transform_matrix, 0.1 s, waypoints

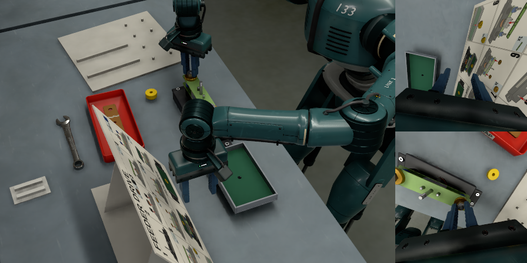R 389 -209 115, -1 0 -100, 55 -83 -1, 16. L 578 222 158, 0 -1 -100, 100 -8 0, 50. Base. Camera 933 973 1128, -31 -65 -69, -90 44 -2
right matrix: 0.833 0.554 -0.014 0.389 0.554 -0.833 0.001 -0.209 -0.011 -0.008 -1.000 0.115; gripper: 0.016
left matrix: 0.075 0.997 -0.001 0.578 0.997 -0.075 -0.006 0.222 -0.006 -0.001 -1.000 0.158; gripper: 0.050
base: 0.000 0.000 0.000

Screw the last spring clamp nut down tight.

right matrix: 0.999 0.049 -0.010 0.391 0.049 -0.999 0.004 -0.208 -0.010 -0.004 -1.000 0.114; gripper: 0.000
left matrix: 0.088 0.996 -0.003 0.579 0.996 -0.088 -0.011 0.222 -0.011 -0.002 -1.000 0.158
